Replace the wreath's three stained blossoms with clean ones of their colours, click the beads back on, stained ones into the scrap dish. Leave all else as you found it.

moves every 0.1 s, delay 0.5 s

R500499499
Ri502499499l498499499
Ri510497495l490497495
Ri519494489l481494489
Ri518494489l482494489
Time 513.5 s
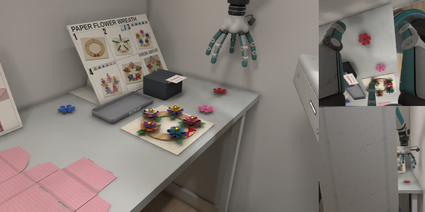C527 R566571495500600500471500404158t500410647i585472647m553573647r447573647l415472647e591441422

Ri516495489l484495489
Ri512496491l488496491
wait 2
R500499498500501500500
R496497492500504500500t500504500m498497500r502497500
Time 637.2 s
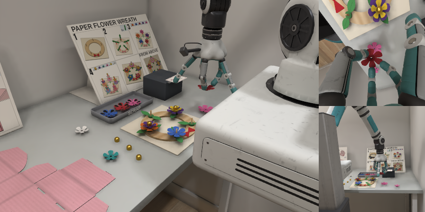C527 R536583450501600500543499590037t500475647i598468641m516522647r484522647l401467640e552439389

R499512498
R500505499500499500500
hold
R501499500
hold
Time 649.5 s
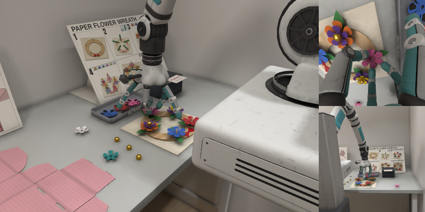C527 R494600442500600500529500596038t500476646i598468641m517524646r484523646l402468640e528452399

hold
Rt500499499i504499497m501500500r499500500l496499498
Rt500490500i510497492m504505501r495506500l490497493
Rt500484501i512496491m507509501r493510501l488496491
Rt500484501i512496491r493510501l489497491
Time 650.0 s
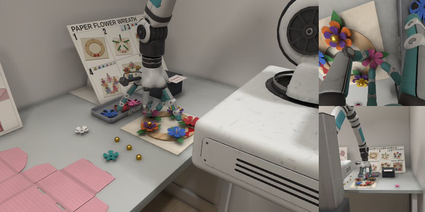C527 R494602443500600500529500596038t500476646i598468641m517524645r484523646l402468640e527453400

Rt500491500i507498495l493498494
Ri503499497
hold
Ri501499499
Ri502499498
hold
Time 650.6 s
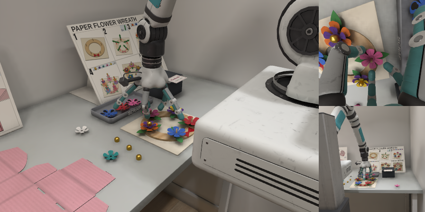C527 R494602443500600500529500596063t500460647i611464631m523532646r477532647l390464631e527453400

Ri502500498
hold
R501498499i501500499
R500490499
R496482498
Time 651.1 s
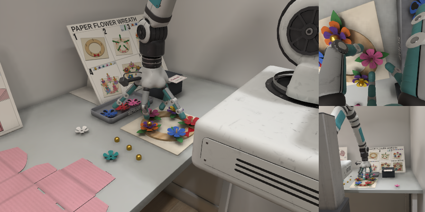C527 R494602443500600500529500596066t500459646i611464631m524533647r476533647l388464629e527453400

R487478493
R477477490
R476483490
R481492491
R490497494
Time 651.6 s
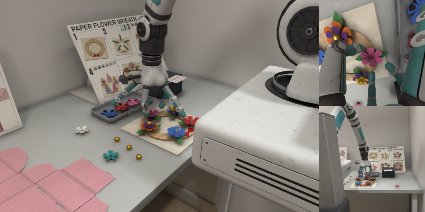C527 R493598442500600500529500596066t500459646i613464629m524533647r476533647l388464629e529450398

hold
hold
hold
hold
Rt500493502m504506502r496505502
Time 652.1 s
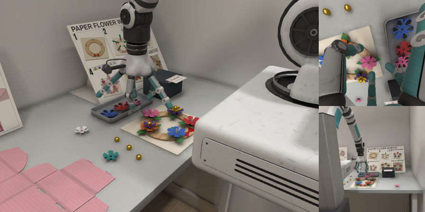C527 R483591438500600501529499596066t500459646i613464629m524533647r476533647l388464629e527448392

Rt500478505m513518504r487518504
Rt500463503m523531502r480527502
Rt500459498m523532499r476533498
Rt500473496m517523496r482524496
Rt500487496
hold
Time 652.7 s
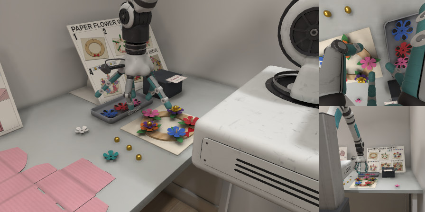C527 R483591437500600500529500596081t500450649i613464629m528539649r472539649l388464629e527448392

hold
hold
R490499495500504500500t500505500m499499500r501499500
R478500490500509500500t500509500m497496500r503496500
R466500484500513500500t500511500m495494500r505494500
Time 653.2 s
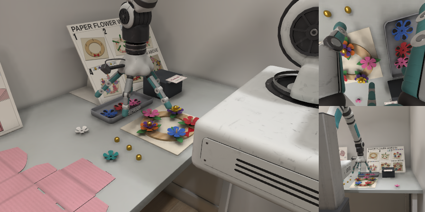C527 R483591437500600500529500596158t500411647i613464629m552571647r448572647l388464629e527448392

R457500481500515500500t500510500m494492500r506492500
R451500479500516500500t500508500m494492499r506492499
R450501479500517501500t500506500m494492500r506492500
R455502480500517501500t500504500m494492500r506492500
R463502483500516501500t500504500m494491500r506491500
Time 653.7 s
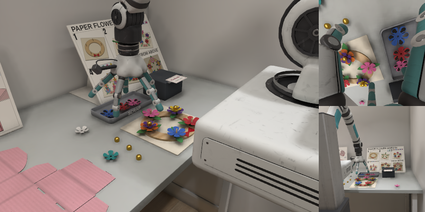C527 R476591434500600500538500592154t500417647i613464629m550569647r449569647l388464629e524449391

R473503488500513501500t500506500m494491500r506491500
R483504493499510501500t500507500m494491500r506491500
R493503497499506501500t500508500m494491500r507491500
R499500499t500507500m493491500r507491500
Rt500508500m493491500r507491500
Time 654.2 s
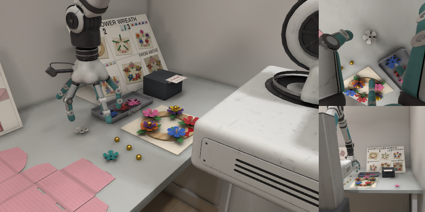C527 R448592423501600501568499574123t500429647i613464629m540555647r460556647l388464629e509457386

Rt500508500m493491500r507491500
Rt500508499m493490495r507490495
Rt500509499m493490491r507490491
R502499501t500509500m493491489r507491489
Rt500510498m497496494r503496494
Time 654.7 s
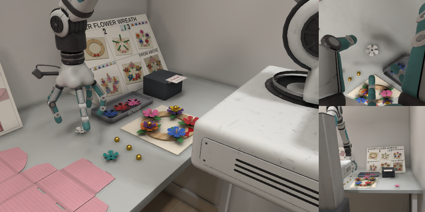C527 R443594420500600500575500567096t500439647i613464629m532543647r468544647l388464629e506459385

Rt500511493m498497494r503496494
Rt500511490m498497496r502497496
Rt500510489
Rt500508495i499500501m498498498r501498498
Rt500508499i496501504m495492496r505493496l504501503
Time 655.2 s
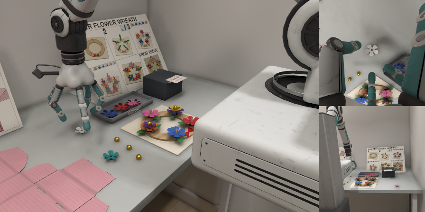C527 R443594421500600500574500567061t500454646i613464629m520528637r480528636l388464629e507459385

Rt500498501i500499500m500499500r500499500l499500500
Rt500500498i501500499m501501501r500501501
Rt500504496i499500500m498498499r502498499l501500501
Rt500501498i501500499m501502501r499502501l499500499
Ri503499497
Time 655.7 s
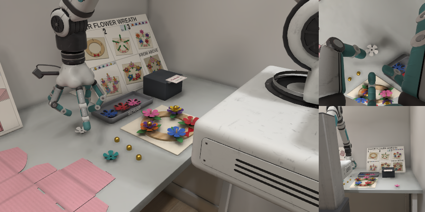C527 R443594421500600500574500567043t500470635i612464630m517524632r483524632l388464630e507459385

Ri503499498
Ri504499496
Ri502500498
R502507500
R502521500
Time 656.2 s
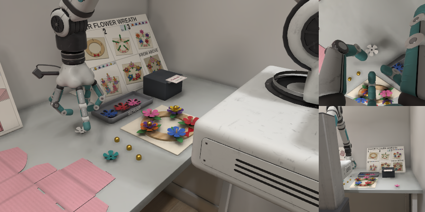C527 R443594421500600500574500567041t500471632i609464632m517523632r484523632l388464630e507459385

R501531500
R500532501500501500500
R501524500
R501513500
R501505500
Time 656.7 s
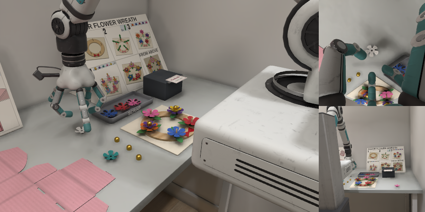C527 R443596421500600500574500567045t500469633i613464629m518525633r482525633l387464629e506460386

hold
hold
hold
Rt500502500m498497500r502497500
R501499499t500503500m497496500r503496500
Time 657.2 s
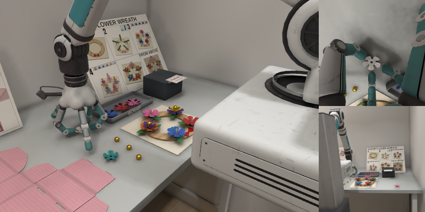C527 R443609421500600500575500566045t500469633i613464629m518525633r482525633l387464629e500468389

Rm497496500r503496500
Rt500504500m497496500r503496500
Rt500506500m497496500r503496500
Rm497496500r503496500
Rt500501499i499500501m499499499r501499499l501500501
Rt500502498i495501505m499498498r501498498l504501504
Ri494502505l506502505
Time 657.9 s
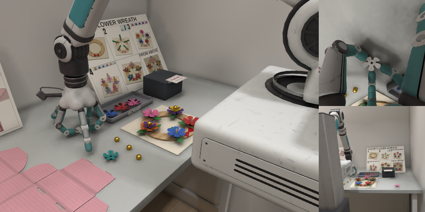C527 R443610420500600500575500566037t500472633i613464629m515521633r485521633l387464629e500469389

Ri494502505l506502505
R501499500i494502505m499499499l506502505
R501496500i494502505l506502505
R502490500i494502505l506502505
R504481501500503500500i497501502m498498499r502497499l505501504
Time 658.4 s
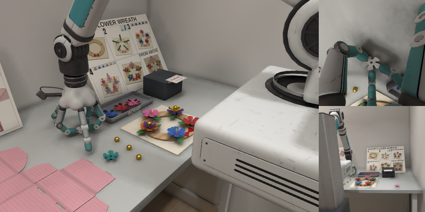C527 R443610420500600500575500566033t500475633i611464631m514519633r486520633l388464630e500469389

R508472503500508500500
R520468508500517500500i501499499l500499500
R533468514500526500500t500503498i499500500l498499498
R546476519500533500500
R554487523500537500500
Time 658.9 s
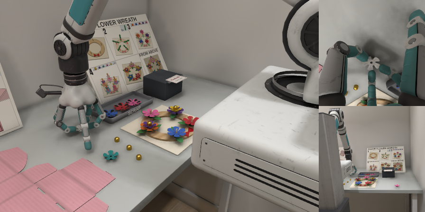C527 R443605420500600500576500565033t500475633i601467639m514519632r486520633l398467639e502466388

R558495525500538500500i497501502l496499497
R559498526500537499500
R556500525500534499500
R550504522500530499500
R538510516500521499500
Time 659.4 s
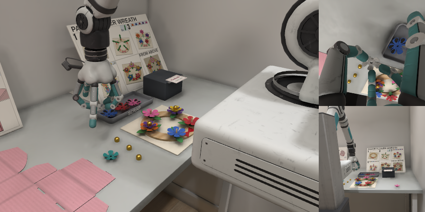C527 R463592429499600500598501518032t500475632i600467639m514519633r486519633l401467640e517452389

R526515510501511499500
R514514504501504499500
R504509501
R501504499
R501501499
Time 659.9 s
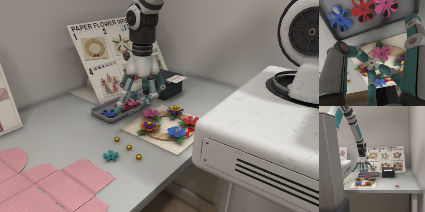C527 R489593440500600499593500462031t500475632i597468641m513519633r486519633l399467639e528448394

hold
hold
hold
R500499500
hold
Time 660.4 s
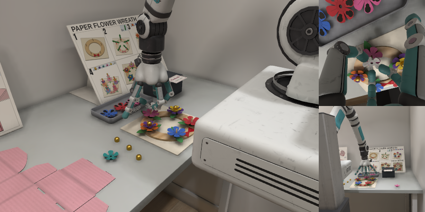C527 R494599442501600500590500457031t500476632i597468641m513519632r486519633l398467639e529451398

R500499499
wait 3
R501501501
R500503502
R500504502
R500504501
R501504500
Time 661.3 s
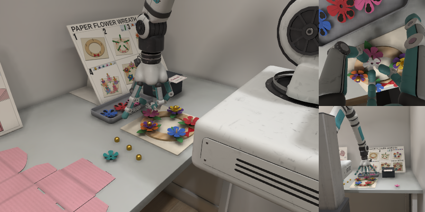C527 R494599442501600500590500457030t500476632i597468641m513518632r487518633l398467639e528451398

R501504499
R501504499
R501506499
R501499500
R501499499
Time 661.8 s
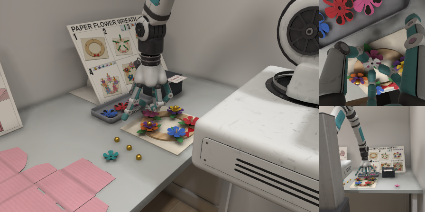C527 R493601443501600500590499457029t500476631i597468641m513518632r487518633l398467639e528452399

hold
hold
hold
hold
hold
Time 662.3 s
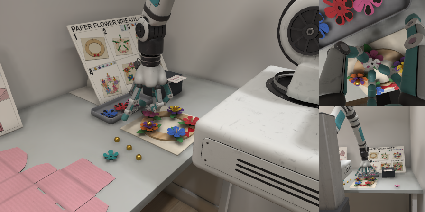C527 R493601443501600500590500457030t500476631i597468641m513518632r487518632l398467639e527453400

R502499499500500501500
R501498499
R501499498
R501500498
R501502498
R501503499
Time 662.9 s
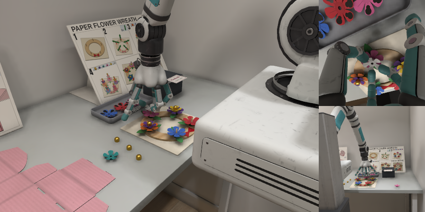C527 R493601443500600500590500457030t500476631i597468641m513519632r486518633l398467639e528452399

R501504500
R501503500
R501503500
R500503500
R500502500
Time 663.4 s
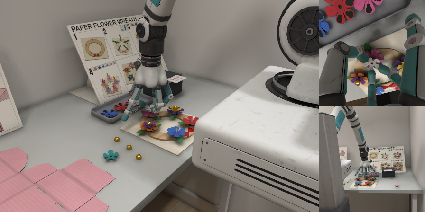C527 R493601442500600500590500457030t500476631i597468641m513519632r486518633l398467639e527452399

R501502500
hold
hold
hold
Rt500501500l496499497
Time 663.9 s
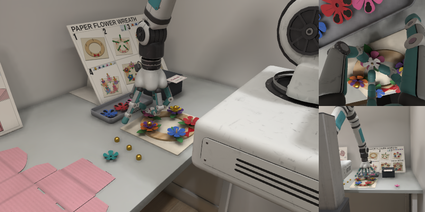C527 R493604442500600500590500457030t500476631i597468641m513519632r486519633l398467639e526454401

R500500499t500499500i504499497m501500499r500500498
Rt500496501i511497492m503503500r498504499l493498494
Rt500493501i512496491m505506500r496506499l495499496
R501499500i510497492r496506501
Ri507498494r497504501l496499497
Rl496499497
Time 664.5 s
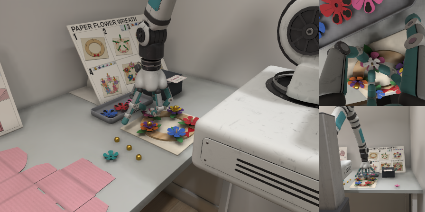C527 R494604442500600500590500457031t500476631i597468641m513519632r486519633l397466638e526454401

Ri503499498l496498497
Rl496498496
Rl496498496
hold
R500495500
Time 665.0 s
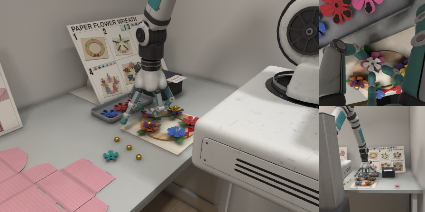C527 R493604442500600500590500457045t500469632i612464630m518525632r482525633l392465634e526454401

R500491500l499500499
R501488499
R502487500
R503486501500498500500
R505484502500495500500
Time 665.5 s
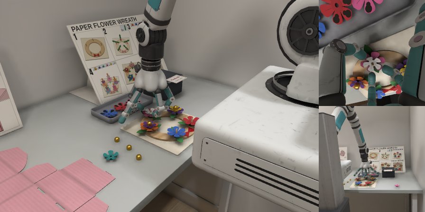C527 R493604442500600500590500457046t500469632i613463629m518525632r482525633l388463630e526454401

R509481504500488500500
R515481505499481500500
R520483508499476500500
R523486510500473500500
R525489511500470500500
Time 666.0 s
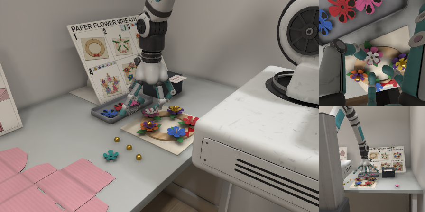C527 R494596443500600500592500460046t500469632i613463629m518525632r482525633l387463629e530449397

R527491511500468500500
R528494511500466500500
R528496512500465500500
R529499513500463500500
R529500513501462499500
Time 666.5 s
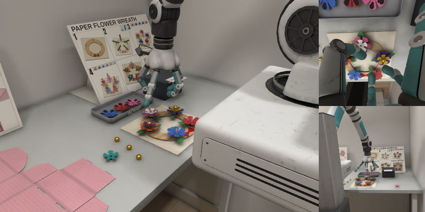C527 R503588447499600500600501500046t500469632i613463629m518525632r482525633l387463629e537445395

R530500512501461499500
R530500511500460500500
R530500511500459500500
R530500512500459500500
R530499512500459499500
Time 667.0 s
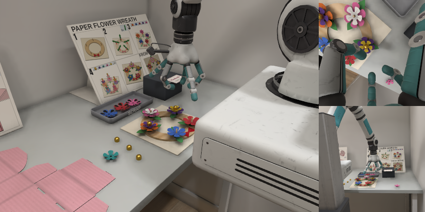C527 R519586454499600499578501563046t500469632i613463629m518525632r482525633l387463629e544444396

R529499512500459499500
R529499512501460500500
R530500512501461500500
R529502512500463499500
R528504511500464499500
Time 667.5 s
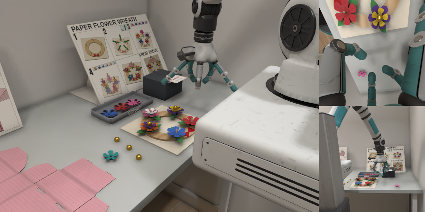C527 R537587461500600499504501600046t500469632i613463629m518525632r482525633l387463629e552444400

R527507511500465500500
R526510510500467500500
R522513509500470500500
R518515507501472500500
R513516505501475499500
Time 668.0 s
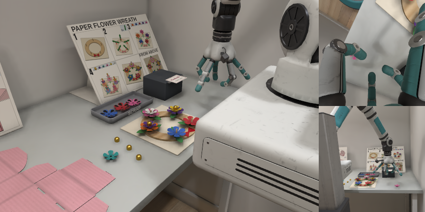C527 R551588468500600500441501581046t500469632i613463629m518525632r482525633l387463629e558446403

R509517502501479499500
R505515501500485500500
R503512501500492500500
R502510501
R501507500
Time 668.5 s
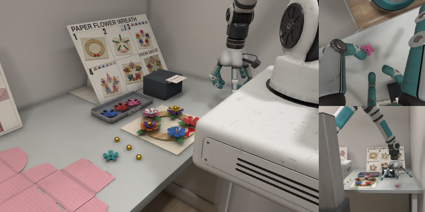C527 R564595473500600500406500534046t500469632i613463629m518525632r482525633l387463629e564451410

R500503499
hold
R500499499
hold
R500501499
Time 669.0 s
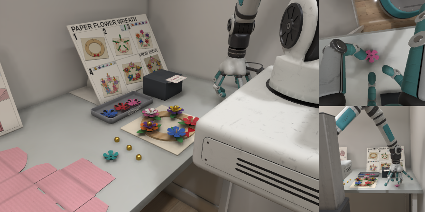C527 R566602474500600500401500515046t500469632i613463629m518525632r482525633l387463629e565456416

R500510499
R501518499
R501515499
R501508500
hold
R500500499
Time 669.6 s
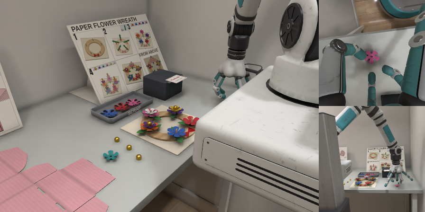C527 R566605474500600500401500515046t500469632i613463629m518525632r482525633l387463629e565458417

hold
hold
hold
hold
R500499498
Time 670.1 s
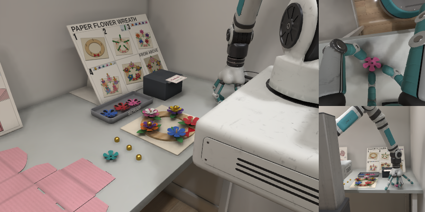C527 R566610474500600500401500515046t500469632i613463629m518525632r482525633l387463629e565461420

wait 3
Rt500502500m498498500r502497500
R501499500t500503500m497496500r503496500
hold
Rm497496500r503496499
Rt500504500m497496500r503496499
Rt500505500m497496500r503496500
Rt500501500m500499500r501500500
Rt500502498i498500501m499498498r501499498l502501502
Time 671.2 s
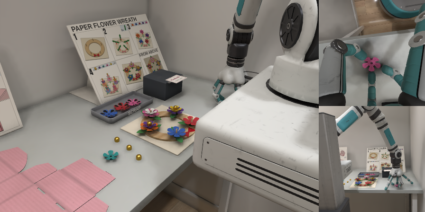C527 R566610474500600500401500515040t500471632i613463629m516523632r483523633l387463629e565461420

Rt500502498i496501504r501498498l506502505
Rt500503499i494502505m498498499
R500499499i494502505l506502505
R500496499i494502505l506502505
R500491499i494502505l506502505
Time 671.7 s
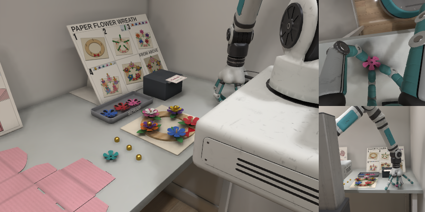C527 R566609474500600500401500515034t500474633i613463629m514520633r486520633l387463629e565460420

R499483498500499500500i494502504m499497498r501497499l506502504
R497476495
R491469489500499500500t500503498i498501501l503501502
R483466481500498500500i497501502m499497499l502501502
R473472471500497500500
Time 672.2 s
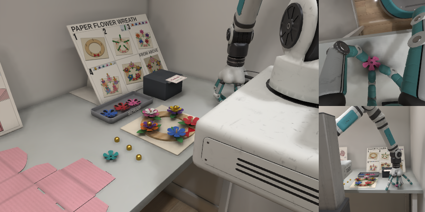C527 R566609474500600500401500515033t500474633i606466635m513520632r486520632l394466635e565460420

R465481462500496500500
R462490459500496500500l500500499
R462497458500497500500
R462500457499497501500
R463501458499497501500l501500500
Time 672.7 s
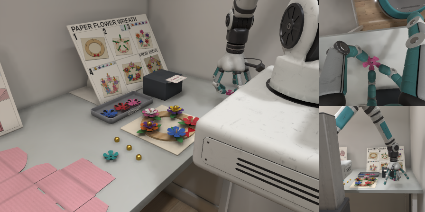C527 R560594468501600500401500513032t500474633i599468640m513519632r486519632l401468640e561448406

R465503461500497501500
R469506465500497501500
R477511474
R486515483
R494515492
